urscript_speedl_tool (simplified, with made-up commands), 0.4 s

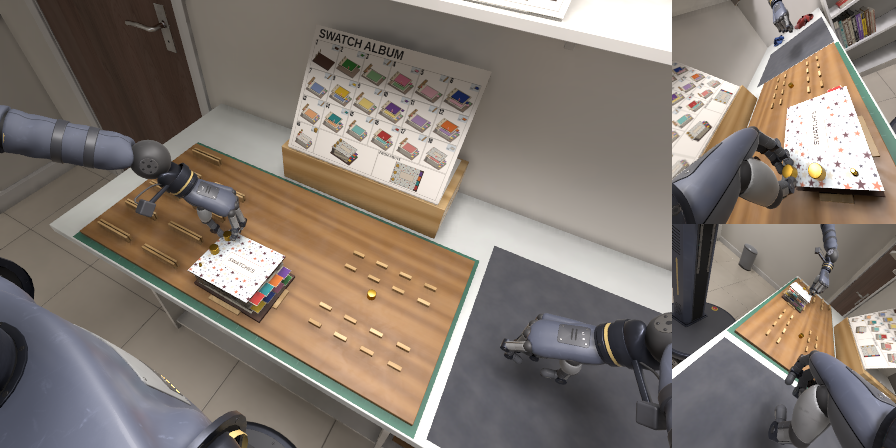R 349 633 233, 0 100 0, -88 0 48, 17, tips 17 24 107, 17 69 107, 6 43 74, -10 40 66, -21 39 60. L -221 661 536, 5 100 0, -100 5 4, 10, tips 16 -33 124, 24 -60 126, 6 -57 125, -10 -40 64, -21 -39 58. Base. Camera 748, 3 76 65, 100 -3 0

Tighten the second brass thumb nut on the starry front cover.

right: speedl(in_tool([0.000, 0.000, 0.000, 0.00, 0.00, 0.00]), a=5)
right: rq_move(209)
right: set_thumb([0.000, 0.000, 0.000])
right: set_index([0.000, 0.000, 0.000])
right: set_middle([0.000, 0.000, 0.000])
right: set_ring([0.000, 0.000, 0.000])
right: set_little([0.000, 0.000, 0.000])
left: speedl(in_tool([0.001, -0.004, 0.000, 0.02, 0.06, 0.95]), a=5)
left: rq_move(255)
left: set_thumb([-0.001, -0.002, 0.000])
left: set_index([0.001, 0.002, -0.002])
left: set_middle([-0.001, 0.000, 0.000])
left: set_ring([0.000, 0.000, -0.011])
left: set_little([0.001, -0.002, -0.007])
set_base([0.000, 0.000, 0.000])
